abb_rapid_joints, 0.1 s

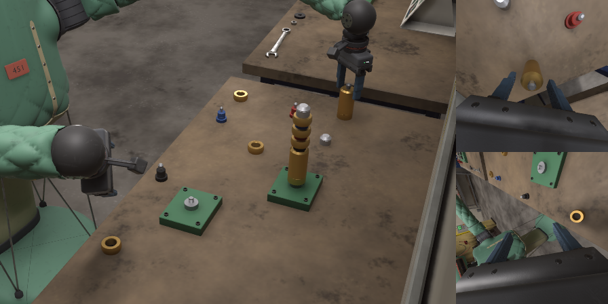R joints 121 61 -115 93 151 -88 -5, 730 -353 196, -30 66 -69, 43 -55 -72, 82. L joints 113 41 -117 71 110 -84 82, 952 385 88, 0 0 -100, -84 55 0, 64. Torso joints 497. Camera 1404 -1092 914, -40 72 -57, 87 50 2
T_ROB_R: MoveAbsJ [120.7,61.3,-114.6,93.2,150.6,-87.7,-5.0], vmax, fine, tool0;
T_ROB_R: g_MoveTo 82.0;
T_ROB_L: MoveAbsJ [112.6,40.6,-116.7,71.0,109.6,-84.4,82.3], vmax, fine, tool0;
T_ROB_L: g_MoveTo 64.1;
Set_torso [496.5];

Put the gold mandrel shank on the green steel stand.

T_ROB_L: MoveAbsJ [111.4,40.8,-116.9,71.5,109.1,-83.1,82.5], vmax, fine, tool0;
